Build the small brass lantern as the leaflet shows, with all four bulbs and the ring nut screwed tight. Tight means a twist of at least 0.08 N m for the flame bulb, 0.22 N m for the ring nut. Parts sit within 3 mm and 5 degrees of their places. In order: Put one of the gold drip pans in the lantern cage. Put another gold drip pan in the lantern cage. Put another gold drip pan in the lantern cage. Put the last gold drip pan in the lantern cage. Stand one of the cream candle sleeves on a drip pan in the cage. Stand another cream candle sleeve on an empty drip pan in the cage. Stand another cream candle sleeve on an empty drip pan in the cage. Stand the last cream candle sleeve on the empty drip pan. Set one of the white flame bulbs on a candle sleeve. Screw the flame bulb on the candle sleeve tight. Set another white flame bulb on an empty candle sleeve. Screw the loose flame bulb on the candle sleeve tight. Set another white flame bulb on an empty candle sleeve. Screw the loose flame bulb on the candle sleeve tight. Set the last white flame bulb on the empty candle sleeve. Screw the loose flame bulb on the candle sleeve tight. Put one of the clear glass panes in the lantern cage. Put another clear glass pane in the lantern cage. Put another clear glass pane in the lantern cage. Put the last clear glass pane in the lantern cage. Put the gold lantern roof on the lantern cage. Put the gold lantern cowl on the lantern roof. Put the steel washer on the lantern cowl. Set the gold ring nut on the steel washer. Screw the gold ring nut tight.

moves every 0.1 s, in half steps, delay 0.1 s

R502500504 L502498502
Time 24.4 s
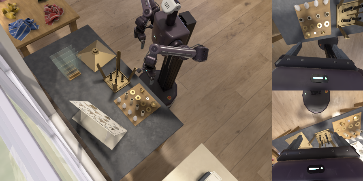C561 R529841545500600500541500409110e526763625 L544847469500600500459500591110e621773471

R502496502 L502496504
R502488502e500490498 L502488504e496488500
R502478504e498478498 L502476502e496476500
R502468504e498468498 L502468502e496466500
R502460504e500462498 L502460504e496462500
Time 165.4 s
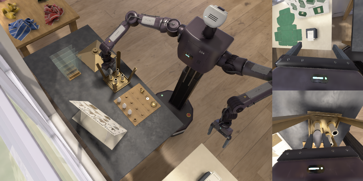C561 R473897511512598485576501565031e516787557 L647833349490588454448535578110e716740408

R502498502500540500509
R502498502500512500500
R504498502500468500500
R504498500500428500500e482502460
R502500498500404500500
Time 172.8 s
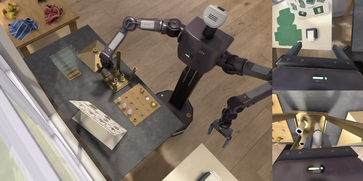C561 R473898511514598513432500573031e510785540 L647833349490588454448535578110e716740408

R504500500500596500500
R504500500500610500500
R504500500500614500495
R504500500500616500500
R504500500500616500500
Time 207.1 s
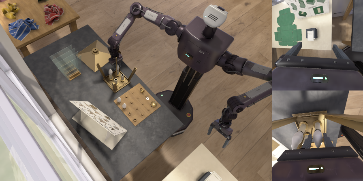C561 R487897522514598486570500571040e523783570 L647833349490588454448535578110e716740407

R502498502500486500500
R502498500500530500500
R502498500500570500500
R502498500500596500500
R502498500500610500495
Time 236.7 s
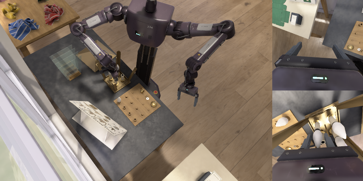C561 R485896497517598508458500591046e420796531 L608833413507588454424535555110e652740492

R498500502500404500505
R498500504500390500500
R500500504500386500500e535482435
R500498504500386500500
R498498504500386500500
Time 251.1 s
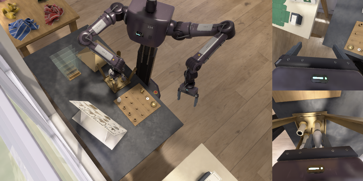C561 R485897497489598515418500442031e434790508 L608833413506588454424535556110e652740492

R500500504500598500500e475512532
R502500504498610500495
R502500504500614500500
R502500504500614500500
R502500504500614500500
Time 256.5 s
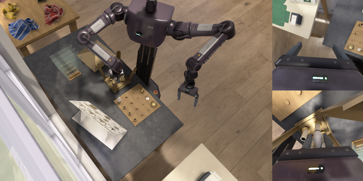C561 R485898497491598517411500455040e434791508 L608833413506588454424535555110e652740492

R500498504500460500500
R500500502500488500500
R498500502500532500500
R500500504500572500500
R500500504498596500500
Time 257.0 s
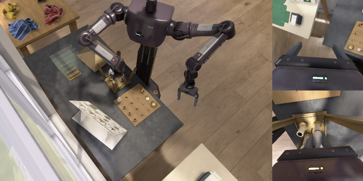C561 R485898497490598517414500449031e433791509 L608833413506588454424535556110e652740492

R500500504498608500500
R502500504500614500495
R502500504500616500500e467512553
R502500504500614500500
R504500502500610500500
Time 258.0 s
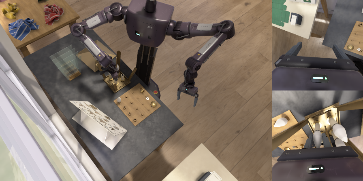C561 R485898497517598507462500592031e420797533 L607833413507588454424535556110e652740492

R502500502500428500500e517488453
R500498502500402500500
R498498502500390500500
R498498502500386500500
R498498502500386500500
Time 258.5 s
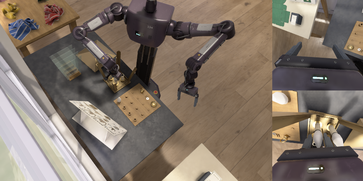C561 R485898497507598518407500537040e426794518 L608833413507588454424535555110e652740492

R498500504500386500500e538482443
R498500504500390500500
R498498504500410500500
R498498502500434500488
R498500502500462500500
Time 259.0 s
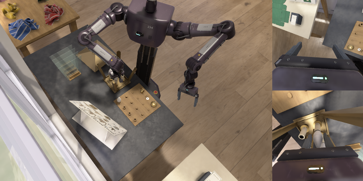C561 R485898497489598516417500444040e434791507 L608833413506588454424535556110e652740492

hold
R500500504498530500500
R500498504498570500500
R500500504500596500495e475512532
R500500504500610500500
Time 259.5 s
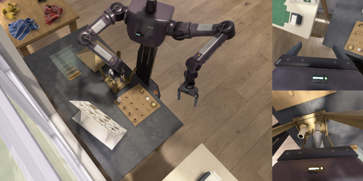C561 R485898497493598518406500465031e431792511 L608833413507588454424535556110e652740492

R502500504500614500500
R502500504500614500500
R502500502500614500500e466510557
R502500502500612500500
R502500502500590500500
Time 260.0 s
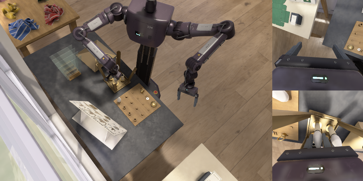C561 R485898497513598514427500568031e422796527 L607833413506588454424535556110e652740492

R502498502500564500514
R504498502500538500509
hold
R504498502500470498500
R504498502500428500500e517490455
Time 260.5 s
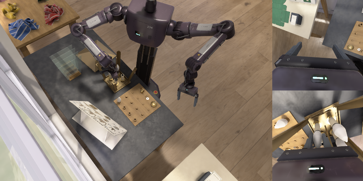C561 R485898497517598508459500591035e420797531 L607833413507588454424535556110e652740492

R500500502500402500500
R498500502500390500500
R498498502500386500500
R498498504500384500500e536480437
R498500504500384500500
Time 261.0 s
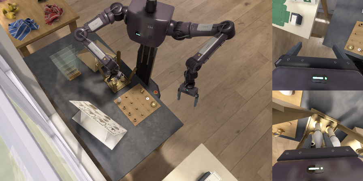C561 R485898497503598519401500516040e429793515 L608833413507588454424535556110e652740492

R498500502498390500500
R498498502498412500500
R498498502500436500488
R498500504500460500500
R498500504500480500500
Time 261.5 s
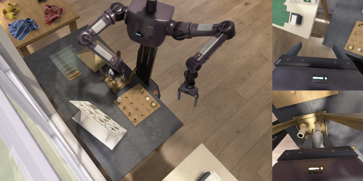C561 R485898497488598515423500437040e435790507 L608833413506588454424535555110e652740492

hold
hold
R500498502
R500498502500500500495
hold
hold
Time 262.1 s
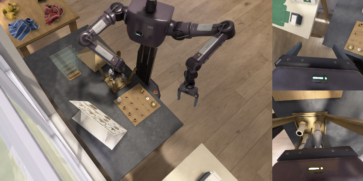C561 R485898497487598514426500433031e435790507 L608833413507588454424535556110e652740492

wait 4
R502498502498538500500
R502498502498576500500
R502498502500598500500e475512532
R502498502500610500500
R502498502498614500500
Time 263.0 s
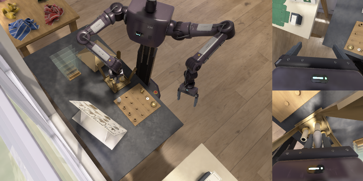C561 R485898497500598519400500497031e429793514 L607833413507588454424535556110e652740492

R502498502498614500500
R504498502500614500500e471510553
R504498502500610500500
R504498500500592500500
R502498500500568500514
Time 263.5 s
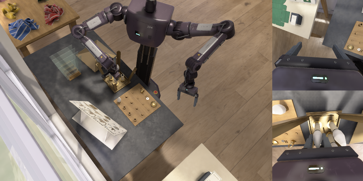C561 R485898497516598510445500584032e421797530 L607833413507588454424535556110e652740492

R502498500500542500509
R502498500500514500500
R500500500500472500500
R500500502500430500500
R500500504500404500500e524486442
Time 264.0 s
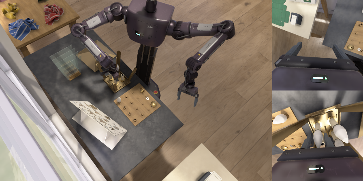C561 R485898497515598511439500579041e422797528 L608833413507588454424535555110e652740492

R498500504500394500500
R498498504500410500500
R500498504500436500487
R498500504500462500500
hold
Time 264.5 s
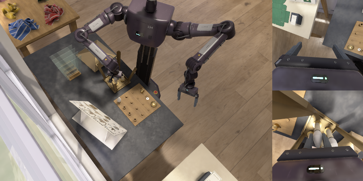C561 R485898497503598519402500518031e427794517 L608833413507588454424535556110e652740492

R502500500498530500500
R502500500498572500495
R502500500500598500500e473510548
R504500504500608498500
R504500502498592498500
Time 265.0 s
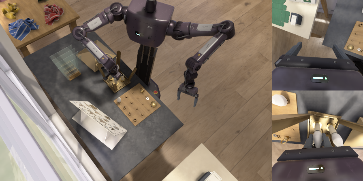C561 R485898497514598513433500574032e422796527 L607833413507588454424535556110e652740492

R504500502500570500500
R502500500500544500500
R500500500500522500500
R500500500500510500500
hold
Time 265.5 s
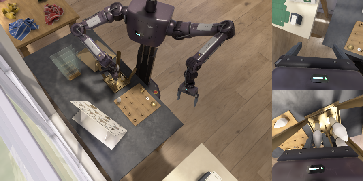C561 R485898497518598507463500593031e420798533 L608833413507588454424535556110e652740492

hold
hold
R500500500498502500515
hold
hold
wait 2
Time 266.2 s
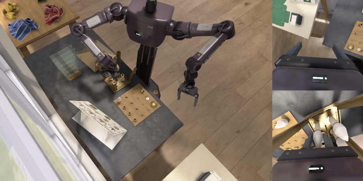C561 R485898497518598507463500593046e420798533 L608833413507588454424535556110e652740492

R500498504
R500486504
R500468504
R502448500e494472495
R504432496502496500500
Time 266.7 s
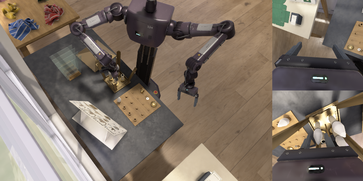C561 R485892497518598506464501593046e419794533 L608833413507588454424535556110e652740492

R518426480502486500507
R541432454500474498500
R555448429500466498500e548468398
R561470414502462500500e570462380
R554494405500460502500e581464390
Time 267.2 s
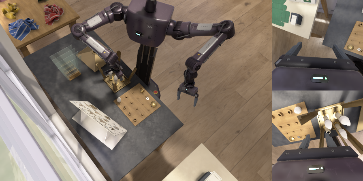C561 R497876481516598512441500581053e428786513 L607833413507588454424535555110e652740492

R538518401500460502500e588476406
R511542407498464500500e577498431
R486566422498466498500
R465580446498470500500
R458584474498474500500
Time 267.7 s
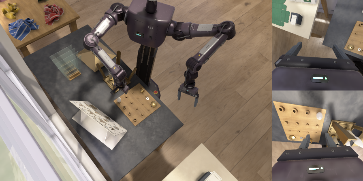C561 R499890458510598517417499556053e448786496 L608833413506588454424535555110e652740493

R464580496498482500500
R477568508498490500500
R487550507
R495532506
R500516504
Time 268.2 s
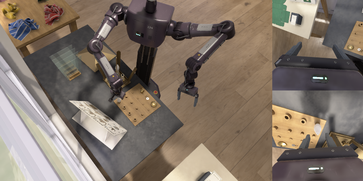C561 R493907457509598517412500548053e452795495 L608833413507588454424535556110e652740493

hold
R498500504
hold
hold
hold
R498516504
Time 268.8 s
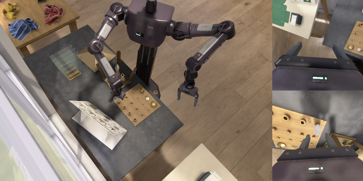C561 R493907457509598517412500548053e452795495 L608833413507588454424535556110e652740493

R496536504
R496544504
R498544504
R500534504
R500520502498498500460
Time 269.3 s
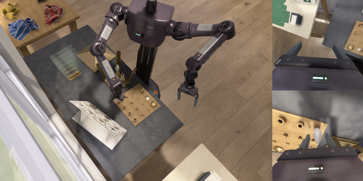C561 R493918457509598517413500548053e457802495 L608833413506588454424535556110e652740493

R500510502498498500460
R498504504500500500460
R498500504500502500460
R498498502500500500465
hold
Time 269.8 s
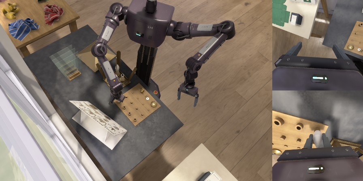C561 R493920457509598517412500548031e458803495 L608833413506588454424535556110e652740493

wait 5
R498498504
hold
hold
R498478504
R498454504
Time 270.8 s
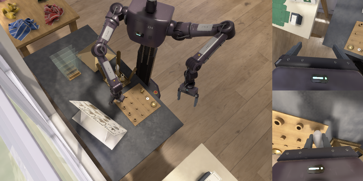C561 R493918457509598517412500548031e456802495 L608833413506588454424535556110e652740493

R502436504500488500500
R507428507500472500500
R511426511500460500500
R514426518500452500500
R515428528502450500500
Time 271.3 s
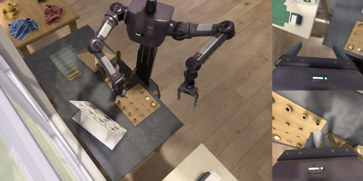C561 R495899459504598518402500521031e452788494 L608833413507588454424535556110e652740493

R515432536502448500500
R513438548500448500500
R512442560500448500500
R509446571502448500500
R506454581502450500500
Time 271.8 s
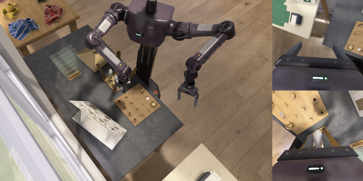C561 R499882473494598518405500470031e449775494 L608833413507588454424535556110e652740493

R503466589500450500500
R500478597500448500500
R496494596502448500500e498484502
R493510590502450500500
R494524578500452500500
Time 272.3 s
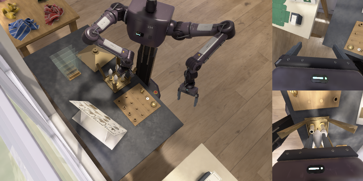C561 R499878498486598513431500428031e447769495 L608833413507588454424535556110e652740492

R495536566500454500500
R495542546500464500500
R497544530500476500500
R498536516500486498500
R499524506
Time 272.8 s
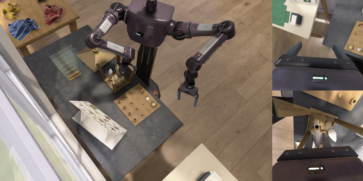C561 R498889509483598508455500411031e452777493 L608833413506588454424535556110e652740492

R498512502500500500500
hold
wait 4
R500500502
hold
hold
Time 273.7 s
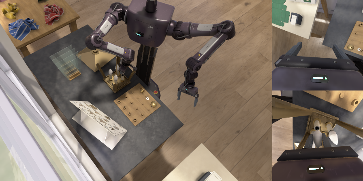C561 R498891509483598508455500411031e452778493 L608833413506588454424535556110e652740492

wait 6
R500502504
R502506504
R500508504
R500508504
R500508504
